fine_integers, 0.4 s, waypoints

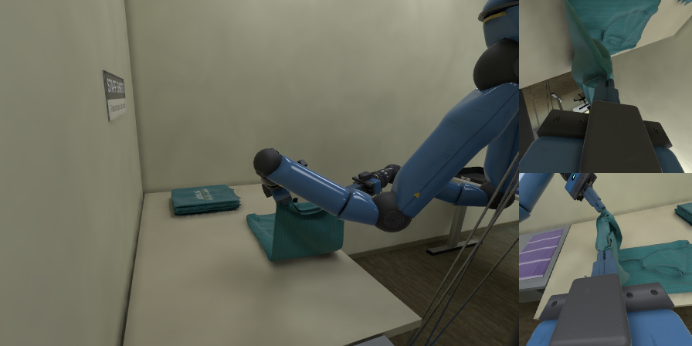R 448 73 249, 43 86 -26, 89 -45 0, 3. L 551 290 254, 23 -68 -70, 72 -37 59, 4. Base. Camera 54 949 571, 66 -71 -27, -73 -69 3
44828,7263,24872,-17747,-11004,-13618,281,55069,28955,25373,21021,10513,-1312,378,0,0,0

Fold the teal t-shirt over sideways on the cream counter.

43912,7814,24870,-17680,-11068,-13564,0,53782,29639,25310,20925,10674,-1232,0,783,69,-188
